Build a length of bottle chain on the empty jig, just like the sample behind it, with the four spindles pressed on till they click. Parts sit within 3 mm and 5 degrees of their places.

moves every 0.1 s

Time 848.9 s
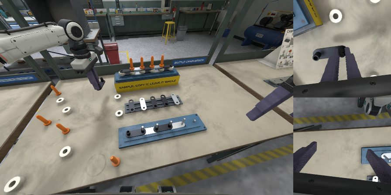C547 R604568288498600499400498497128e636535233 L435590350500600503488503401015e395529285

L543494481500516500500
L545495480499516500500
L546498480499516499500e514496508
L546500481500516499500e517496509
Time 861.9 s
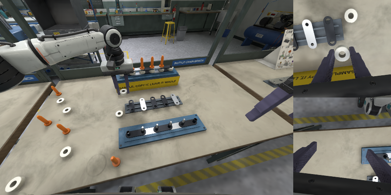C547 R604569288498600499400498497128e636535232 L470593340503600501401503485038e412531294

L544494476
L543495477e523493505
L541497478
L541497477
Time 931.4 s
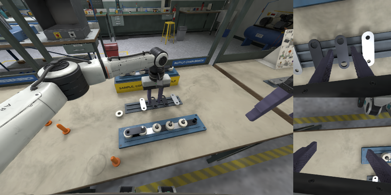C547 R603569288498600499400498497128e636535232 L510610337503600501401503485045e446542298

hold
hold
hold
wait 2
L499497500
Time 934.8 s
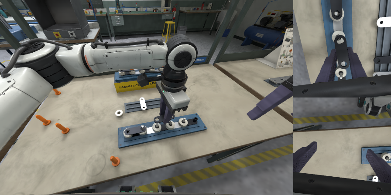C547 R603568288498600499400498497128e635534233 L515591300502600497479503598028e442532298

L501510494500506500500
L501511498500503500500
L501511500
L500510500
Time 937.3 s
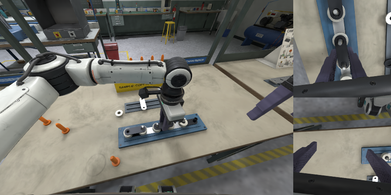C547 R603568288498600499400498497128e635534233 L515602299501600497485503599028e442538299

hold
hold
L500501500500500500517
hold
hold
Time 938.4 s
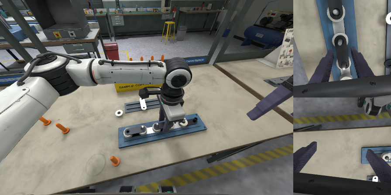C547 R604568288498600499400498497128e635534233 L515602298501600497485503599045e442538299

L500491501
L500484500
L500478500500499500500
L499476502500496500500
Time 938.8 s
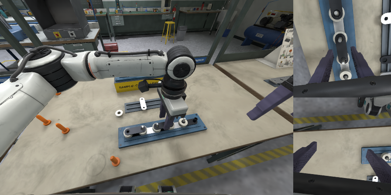C547 R603568288498600499400498497128e635534233 L515594299501600497484503599045e442535299

L496480505500493500500
L493487510500489500500e494491500
L491494513500486500500e493493500
L491500514500484500500
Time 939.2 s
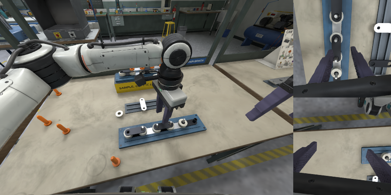C547 R604569288498600499400498497128e636534232 L512590303502600498466503594045e440532299

L491502514500483500500
L490501515500482500500
L490502514500482500500
L490503514500483501500
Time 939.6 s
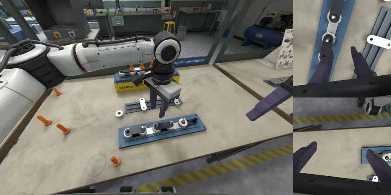C547 R604569288498600499400498497128e636535232 L508591309503600498442503581045e436533298

L490504515500483501500
L490504515500483500500
L491504514500483500500
L491503514500482500500
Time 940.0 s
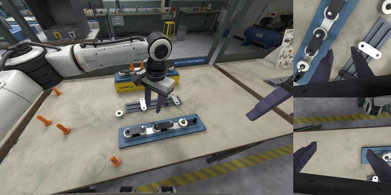C547 R604569288498600499400498497128e636535232 L505593315502600498423503563045e434534298

L491503513500482500500e493498499
L491502513500483500500
L492501514501483500500
L492501514501482500500
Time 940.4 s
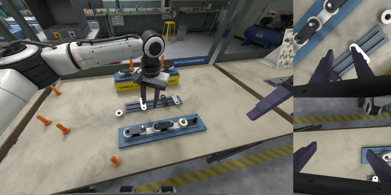C547 R603568288498600499400498497128e636534233 L501593320503600500408503540045e431533298

L492501514500482500500
L492501514500483500500
L491501515500483500500
L490501515500483500500
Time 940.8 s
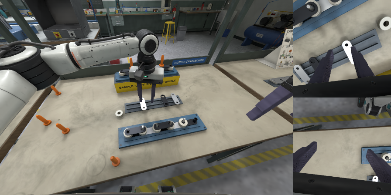C547 R603568288498600499400498497128e636534233 L498593327503600500401503514045e430533298

L490502514500483500500
L491504514500483500500
L493506513500485500500
L495510509500489500500
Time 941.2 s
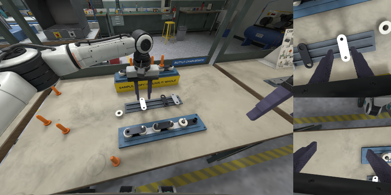C547 R603568288498600499400498497128e636534233 L495596333503600500401503490045e429535298

L497514505501493500500e498503500
L498518503501496500500
L499520501
L499520500
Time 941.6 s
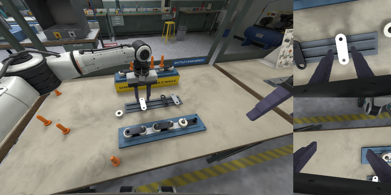C547 R604568288498600499400498497128e636534232 L494604334503600501401503485045e428538298

L500517500500500500500
L500511499
L500507499
hold
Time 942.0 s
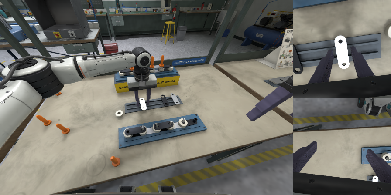C547 R604568288498600499400498497128e636534232 L494609333503600501401503485045e428541298

hold
hold
L500501501
L500502501
hold
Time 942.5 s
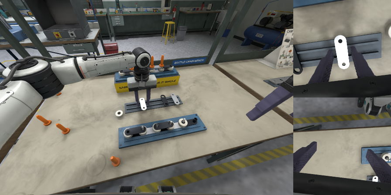C547 R604568288498600499400498497128e636534232 L494609334503600501401503485045e428541298

L500501500
hold
hold
L500501500500500500472
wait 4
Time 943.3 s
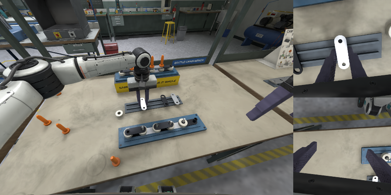C547 R603568288498600499400498497128e636534233 L494609334503600501401503485028e428541298

hold
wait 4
L500496500
L500491500
L500482501
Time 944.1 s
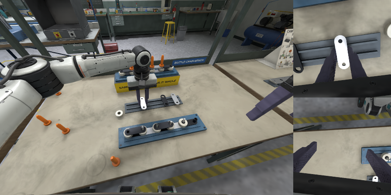C547 R604568288498600499400498497128e636534232 L494607334503600501401503485028e428540298

L500475500500501500500
L500473498500503500500
L501476495500506500500e499485499
L502483492500510500500
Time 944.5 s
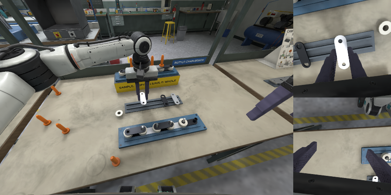C547 R603568288498600499400498497128e636534233 L494595332503600501400503492028e428534298

L502490489500514500500
L502495486500516500500
L503497485500517500500
L503498484499517500500
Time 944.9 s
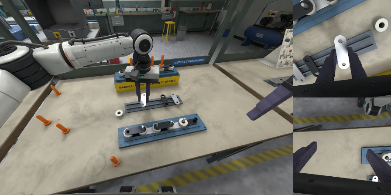C547 R603568288498600499400498497128e636534233 L495593326503600501401503516028e426533298

L503499483499517501500
L503499484500517500500
L503498484500517500500
L503498484499517500500
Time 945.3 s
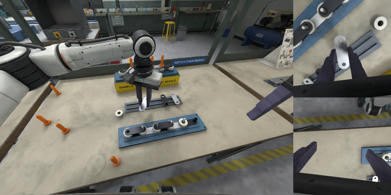C547 R604568288498600499400498497128e636534233 L495593319503600499409503542028e425533297

L504498484499517500500e500496500
L503498484500517500500
L502497485500517500500
L503497485500517500500
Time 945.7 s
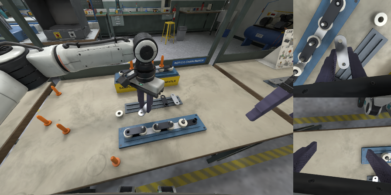C547 R604569288498600499400498497128e636535232 L496592312503600499423503564028e424533297

L504498485500517500500
L504498485500517500500
L504498485499517500500
L504498485499517500500
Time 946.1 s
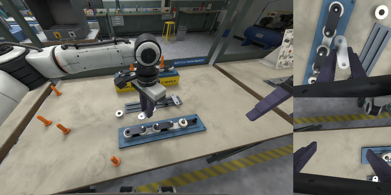C547 R604569288498600499400498497128e636535232 L497592306502600498443503582028e425533297

L504499485500517500500
L503499484500517500500
L503499484500517500500
L503498484500517500500
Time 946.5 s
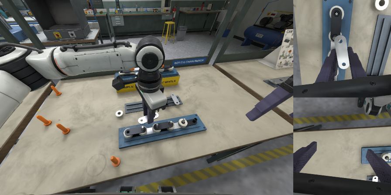C547 R604569288498600499400498497128e636535232 L499591300502600498466503594028e426534297

L503498485500516500500
L503501489499513500500e503498500
L503504492499510500500
L501506496500506500500
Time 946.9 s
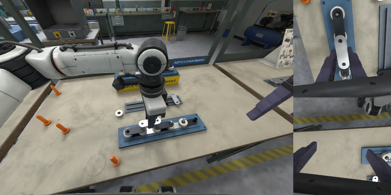C547 R603568288498600499400498497128e635534233 L500591296501600497484503599028e427533298

L500508498
L500508499500501500500
L500506500
L500503500
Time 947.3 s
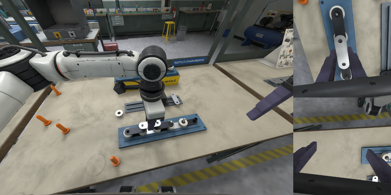C547 R603568288498600499400498497128e635534233 L499594295501600497486503599028e427535298

L500501500
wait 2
L500501501
L500502501
L500503500
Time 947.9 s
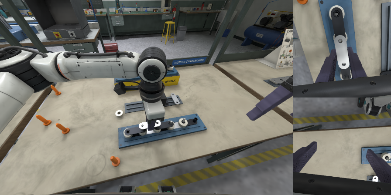C547 R603568288498600499400498497128e636534233 L500595295501600497486503599028e427535298

L500503500
L500503500
L500504500
hold
